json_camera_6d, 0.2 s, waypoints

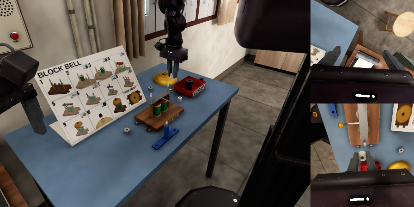R 75 -128 865, 0 83 56, -76 -36 54, 18. L -220 73 295, 0 83 56, -29 53 -79, 110. Base. Camera 1382, 0 -83 -56
{"right": {"position": [0.075, -0.128, 0.865], "rotation": [-0.649, 0.426, -0.630, -0.761, -0.361, 0.539], "gripper": 0.018}, "left": {"position": [-0.220, 0.073, 0.295], "rotation": [0.956, 0.160, -0.247, -0.294, 0.532, -0.794], "gripper": 0.110}, "base": [0.000, 0.000, 0.000]}

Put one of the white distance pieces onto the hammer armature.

{"right": {"position": [0.060, -0.120, 0.863], "rotation": [-0.649, 0.425, -0.632, -0.761, -0.362, 0.538], "gripper": 0.010}, "left": {"position": [-0.219, 0.074, 0.295], "rotation": [0.956, 0.160, -0.247, -0.294, 0.531, -0.794], "gripper": 0.110}, "base": [0.000, 0.000, 0.000]}
